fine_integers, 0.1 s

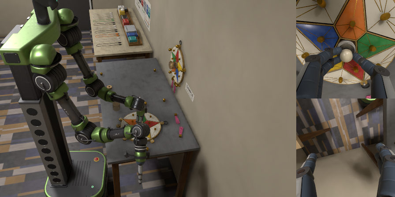R 520 -451 972, 0 0 -100, 0 100 0, 126, tips 0 -75 146, 12 74 147, -12 74 147. L 535 18 857, -1 0 -100, 35 94 0, 22, tips 0 23 146, 12 -17 147, -12 -15 147. Base. Camera 488 -1216 2110, 6 76 -64, 100 -4 4
52017,-45090,97212,-71,-31373,-35,12610,0,-7490,14557,1152,7367,14672,-1151,7368,14672,53534,1810,85702,-5610,-30851,-40,2168,0,2288,14596,1152,-1680,14711,-1151,-1501,14737,0,0,0

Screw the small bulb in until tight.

52035,-45056,97215,-70,-31371,-33,12610,0,-7483,14560,1152,7360,14675,-1152,7360,14675,53547,1857,85671,-5607,-30850,-40,501,0,1415,14331,1151,-987,14470,-1151,-1025,14464,-2,0,-1
